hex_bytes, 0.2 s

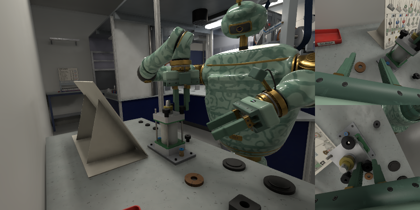R 76 111 552, 0 100 -1, 98 0 22, 22. L 134 139 393, -89 44 10, 12 0 99, 57. Base. Camera 1125, -1 18 98, 100 5 0

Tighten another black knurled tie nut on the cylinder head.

80080080080180180CFFE8008008008008008007C7800800800
